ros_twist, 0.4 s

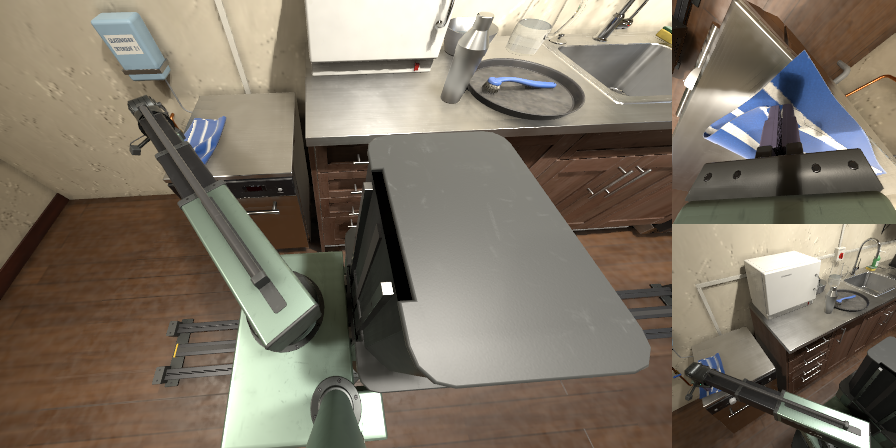R 477 -578 736, -1 0 -100, 81 -59 0, 3. Base. Camera -50 102 1314, -3 -52 -85, -100 7 0

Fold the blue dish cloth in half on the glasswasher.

twist: {linear: {x: -0.100, y: -0.001, z: 0.001}, angular: {x: 0.01, y: -0.01, z: 0.31}}
gripper: {position: 0.005}
cmd_vel: {linear: {x: 0.000, y: 0.000}, angular: {z: 0.000}}
